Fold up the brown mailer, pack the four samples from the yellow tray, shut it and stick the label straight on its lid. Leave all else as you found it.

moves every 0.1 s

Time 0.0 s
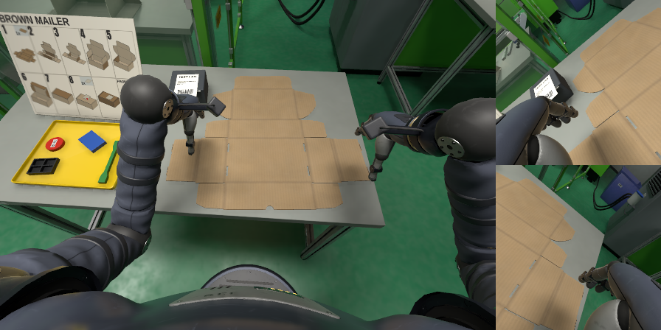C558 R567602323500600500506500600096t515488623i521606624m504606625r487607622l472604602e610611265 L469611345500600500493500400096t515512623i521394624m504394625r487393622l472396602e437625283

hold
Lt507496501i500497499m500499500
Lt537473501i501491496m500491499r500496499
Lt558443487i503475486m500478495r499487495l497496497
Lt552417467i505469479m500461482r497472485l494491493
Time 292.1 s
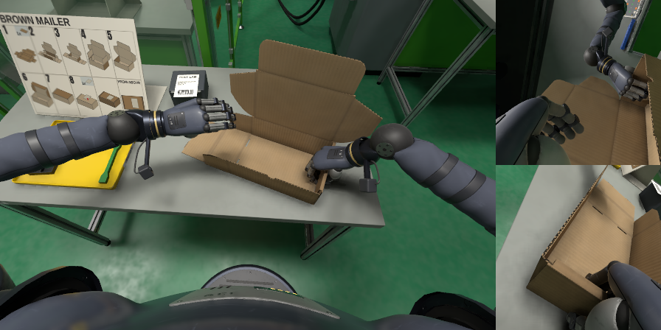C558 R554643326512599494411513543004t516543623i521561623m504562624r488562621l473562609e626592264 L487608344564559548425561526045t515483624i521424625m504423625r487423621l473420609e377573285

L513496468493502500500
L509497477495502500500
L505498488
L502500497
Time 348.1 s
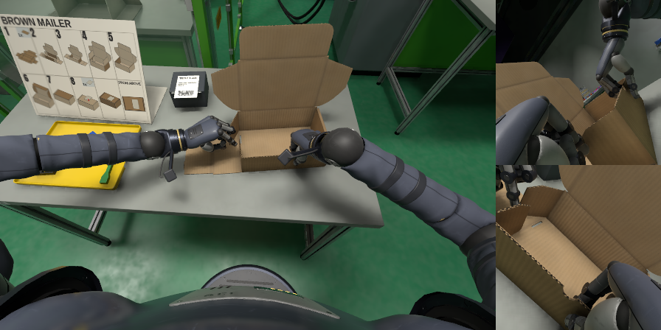C558 R536635340500600501477499597000t516539624i520551626m507549624r488547621l473549609e611604276 L491631352567570525434572479000t521456581i518454624m506456574r490460566l478462559e387576299

L482501511503498501500
L483502513503498502500i500498501
L485503514503498502500
L489502517503498501500
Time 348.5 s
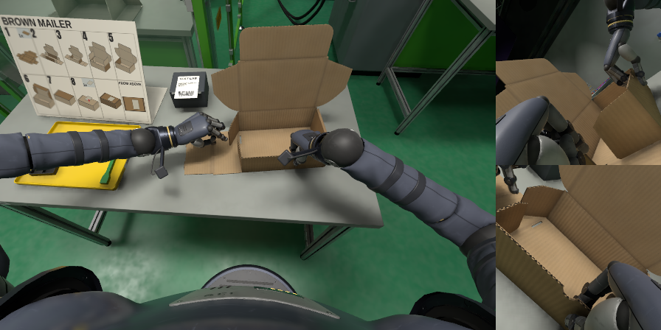C558 R536635340500600501477499597000t516539624i520551626m507549624r488547621l473549609e611604276 L483632358565570530433571481000t521456581i517452625m506456574r490460566l478462559e386574297

L493501520
L499500521501499501500
L504500520502498501500
L510500513504497502500
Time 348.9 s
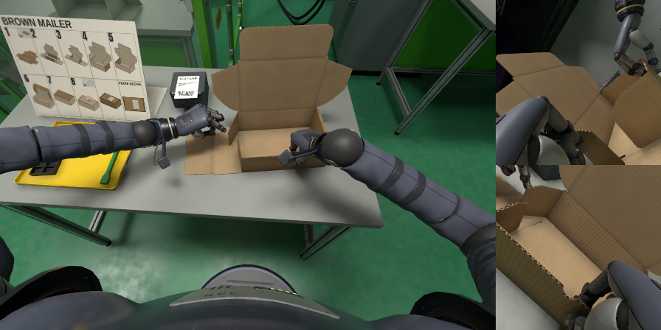C558 R536635340500600501477499597000t516539624i520551626m507549624r488547621l473549609e611604276 L483632366564569534432571481000t521456581i517452625m506456574r490460566l478462559e388574300

L514501505505497502500
L519501497505497502500
L521502493506496503500
L522501494507496504500
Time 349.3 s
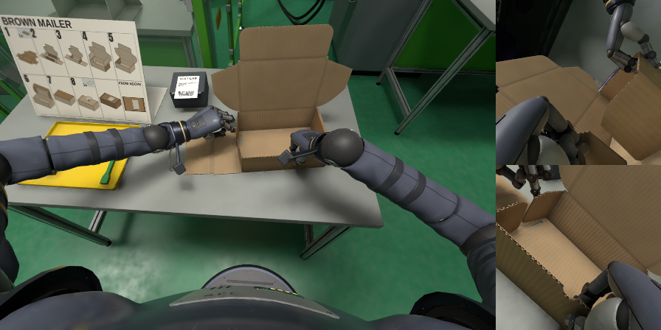C558 R536635340500600501477499597000t516539624i520551626m507549624r488547621l473549609e611604276 L491632365559568543430570484000t521456581i518452625m506456574r490460566l478462559e390580299

L522501498507496505500
L523501501507496505500
L523501504506496505500i499500500
L521501508506496505500
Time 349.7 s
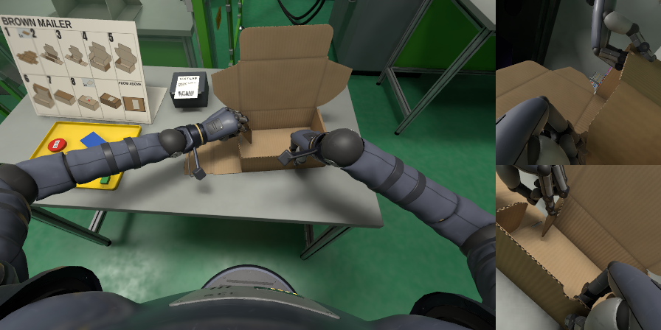C558 R536635340500600501477499597000t516539624i520551626m507549624r488547621l473549609e611604276 L501632365551568553426566486000t521456581i517453624m506456574r490460566l478462559e394592296

L519501511506496505500
L516501514505497504500
L513501516504498502500
L508501515i499498501
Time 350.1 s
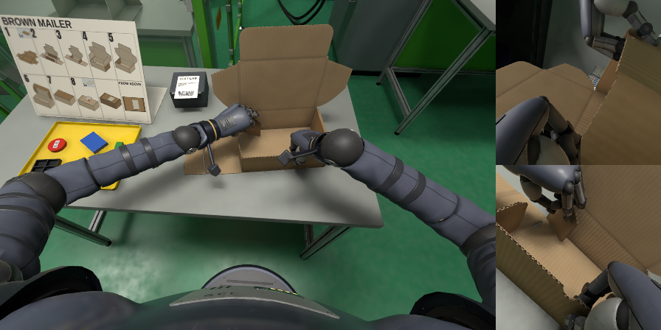C558 R536635340500600501477499597000t516539624i520551626m507549624r488547621l473549609e611604276 L507632371545566560423563488000t521456581i517453624m506456574r490460566l478462559e402600296

L505501511
L502501506
Li499497501
hold
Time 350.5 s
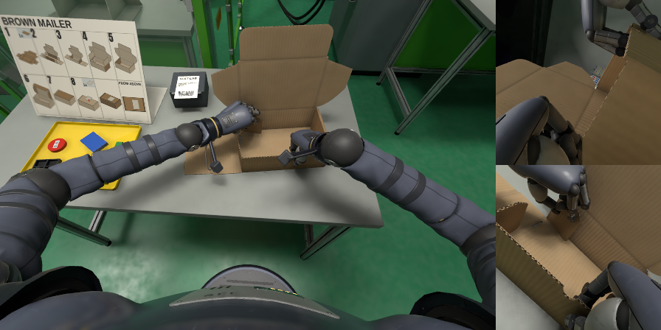C558 R536635340500600501477499597000t516539624i520551626m507549624r488547621l473549609e611604276 L507632373545566560423563488000t521456581i517453624m506456574r490460566l478462559e403599298

hold
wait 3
L501502501
hold
hold
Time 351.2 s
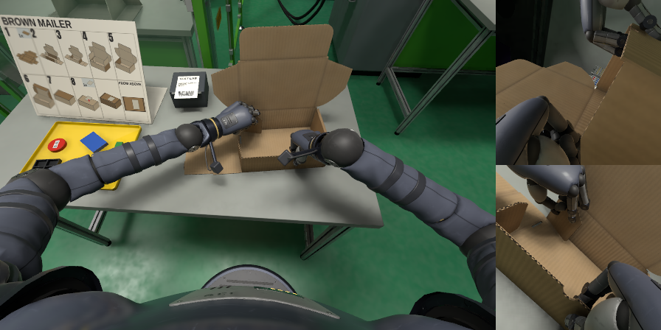C558 R536635340500600501477499597000t516539624i520551626m507549624r488547621l473549609e611604276 L508632373545566560423563488000t521456581i517451625m506456574r490460566l478462559e403600298

L501501502
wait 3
Li499500500
hold
hold
L496500494497501499500i500501500
L490499487494503497500
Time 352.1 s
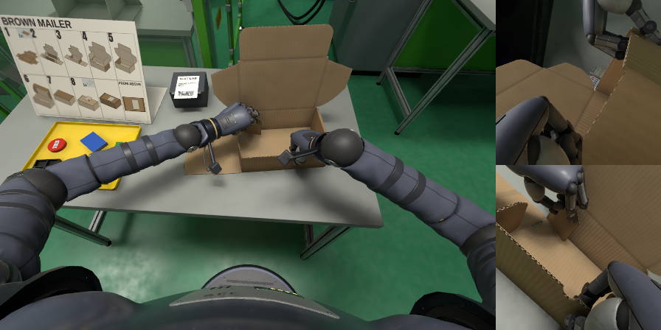C558 R536635340500600501477499597000t516539624i520551626m507549624r488547621l473549609e611604276 L506632370547567558424564487000t521456581i517452625m506456574r490460566l478462559e402599298

L480499484492506494500
L470500484491507492500
L463501490489508492500
L462501495489509493500e485452512
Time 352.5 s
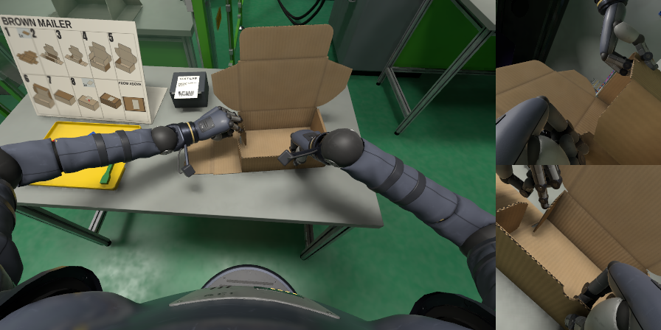C558 R537635340500600501477499597000t516539624i520551626m507549624r488547621l473549609e611604276 L494631364560568543430570486000t521456581i517452624m506456574r490460566l478462559e392583300

L460500495490510494500
L459500491491511495500
L459499488492511496500
L459499488494509496500
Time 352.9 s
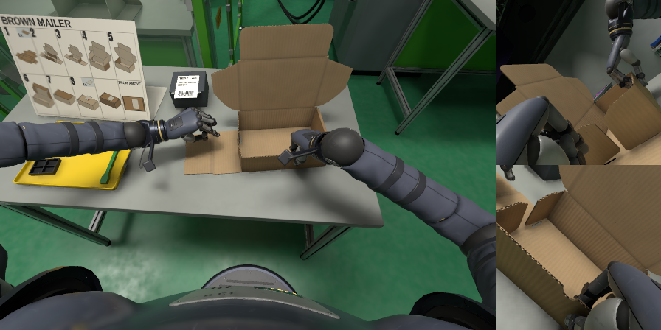C558 R536635340500600501477499597000t516539624i520551626m507549624r488547621l473549609e611604276 L476630359570567525434574488000t521456581i517452624m506456574r490460566l478462559e386569300

L459499489495508497500
L458498489496507498500
L459497490497507498500
L461497490497507498500e493492493
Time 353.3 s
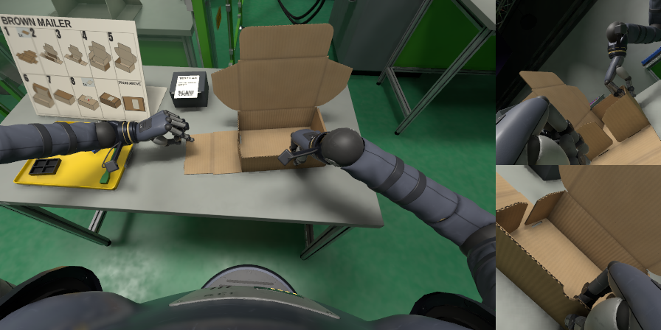C558 R536635340500600501477499597000t516539624i520551626m507549624r488547621l473549609e611604276 L458628353574565515435576491000t521456581i517452624m506456574r490460566l478462559e381566295

L469498491497506499500
L480499494498504499500
L490501498
hold
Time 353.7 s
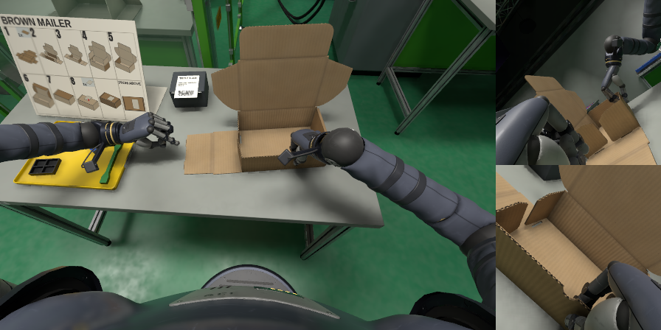C558 R536635340500600501477499597000t516539624i520551626m507549624r488547621l473549609e611604276 L450628350576564510436576492000t521456581i517452624m506456574r490460566l478462559e380564293

hold
L501501501
Li500499500
Lt500500507i499491502m500500504r500501501
Lt498508529i499472505m499496521r500502513l500501506
Lt495532542i500459503m498474543r499490539l500499527
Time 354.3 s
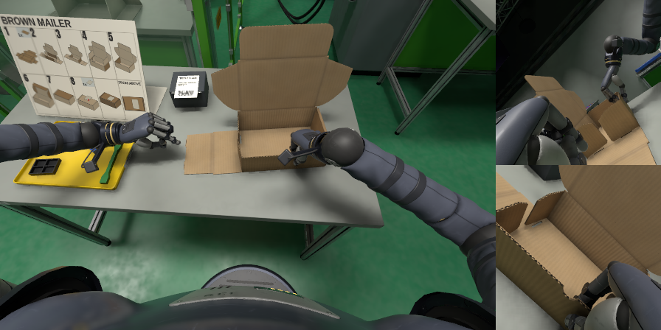C558 R536635340500600501477499597000t516539624i520551626m507549624r488547621l473549609e611604276 L450628350576564510436576492000t521456589i516443627m506457580r490461569l478462560e379564293

Lt495551535i504454498m498448545r498453554l497475546
Lt496546517m499447530r498435542l493440539
Lt498529501i504481496m500464509r499443517l494437517
Lt499512498m500481500r500476501l497459498
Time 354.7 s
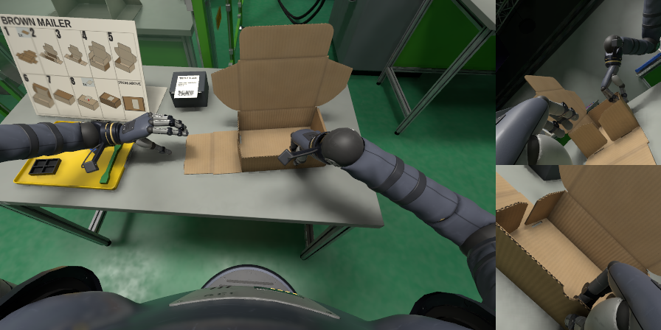C558 R536635340500600501477499597000t516539624i520551626m507549624r488547621l473549609e611604276 L450628350576564510436576492092t515507624i520397625m504403626r488403624l472412609e379564293

Lr500490498l500485494
Ll500494497
Lm500498500
R501509499 Lt500498500m500501500r500500499l500499499
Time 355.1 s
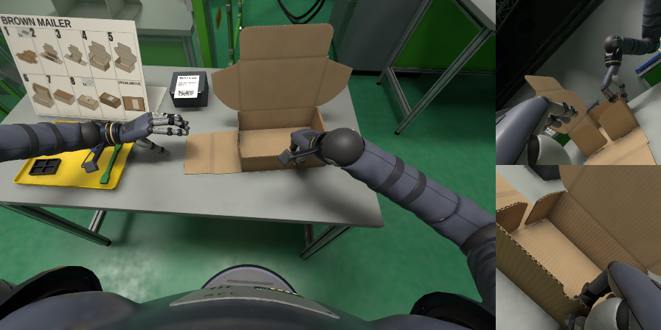C558 R536635340500600501477499597000t516539624i520551626m507549624r488547621l473549609e611604276 L450628350576564510436576492096t515512623i521394624m504394625r488394622l472397603e379564293

R501504499 L501503502t500499500i500502500r500501500
R501499499 L502505503t500496501i500504501m500505500r500504500l501502501
R502496500499500502500 L503507503500500499500i500504501r500504500
R503493500499500505500 L503508502t500494501i500506501m500504500r500504500l500501501
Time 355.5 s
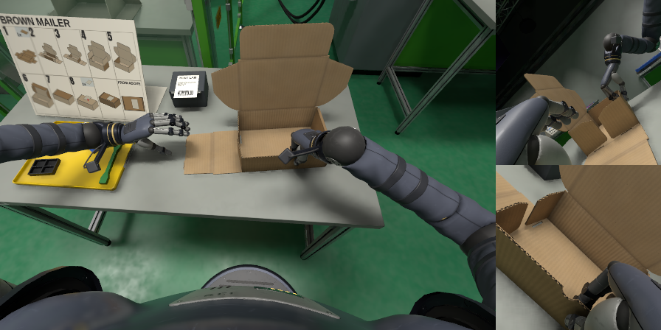C558 R537634339499600500477500597000t516539624i520551626m507549625r488547621l473549609e611604275 L451629350576564510437577492096t515509624i521398625m504398625r488397622l472398603e380565293

R504494499499501506500 L503509502500501499500t500493501i500504501m500501500r500505500l500504502
R504495500500501505500 L504509503t501484502i500508501m500503500r500506500l500505503
R503496501500500505500r500497498 L504510503500500499500t500496500i500504500m500506500l500502501
R503496500499500505500 L503509503t500498499r500505500l500503502
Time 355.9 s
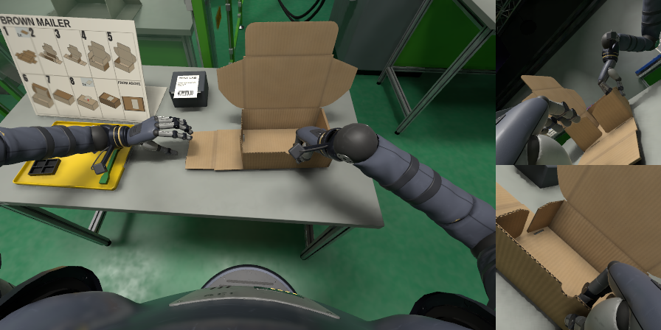C558 R538632340492600500478499597000t517539624i520551626m507549624r488546621l473549609e614602273 L452633351577563509437578492081t515498625i521404626m504400625r488403622l472402606e383568296

L502507502500500499500t500502499i500501499m500506500r500504500l500501501
L502504502t500495500i500502500m500502500l500504502
R500500500 Lt500483500i500508500m500505500
R500500500500500501500 Lt500501500i500501500m500501500
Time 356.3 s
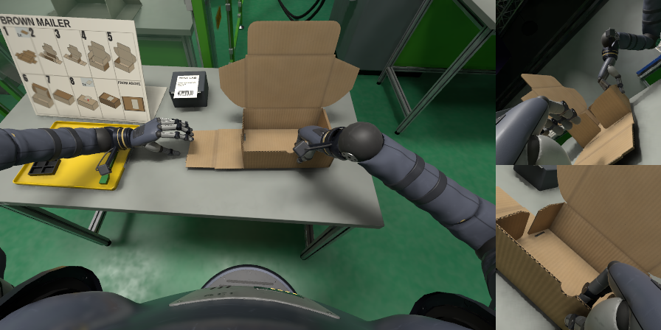C558 R538631339489599499478499597000t517539624i520551626m507549624r488546620l473549609e615602272 L453635352578562509438578492071t515493625i521409626m504407625r488407622l472405607e385570297

Ri498475487r500499500 L500501500
hold
hold
hold
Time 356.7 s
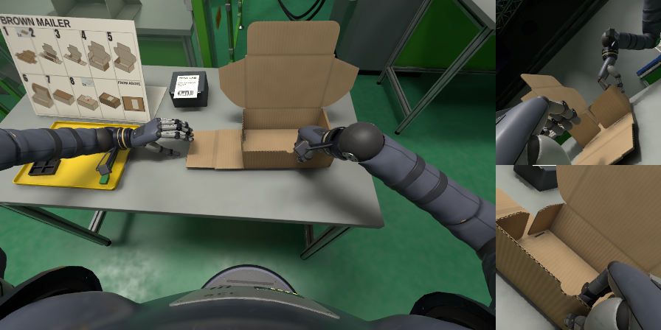C558 R538631339488599499478499597000t517539624i521552626m507549624r488546621l473549609e615602272 L453636352578562509438578492076t515499625i521408626m504408625r488407622l472406607e385571297

Rr501497499
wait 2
R501498501501500502500
R502496502502499504500
R503496502501499504500
R503497501500500504500
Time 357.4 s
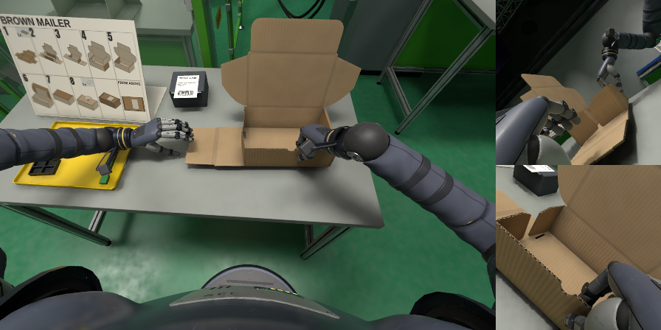C558 R539630340485599500477496597000t517539624i521552626m507549624r488545621l473549609e617601270 L453636353578562509438578492076t515499624i521408626m504408625r488407622l472406607e385571297

R502498500500501504500 L502500500
R502498499500500504500 L505500500
L510499500
L515499501
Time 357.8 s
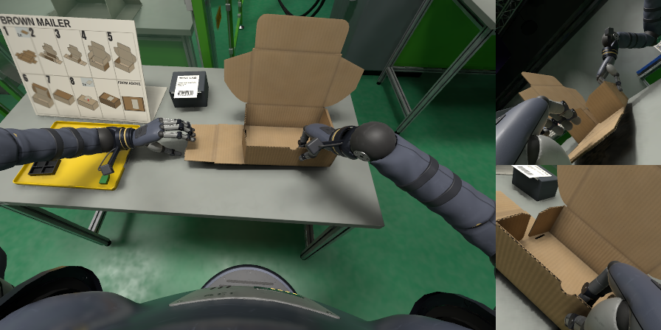C558 R540629340480598500477495597000t517539624i521552626m507549624r488545621l473549609e618600268 L455636353578562509438578492076t515499624i521408626m504408625r488407622l472406607e385571298

L518499502
L518499501
R500499500 L515498501
R500499500 L511497501
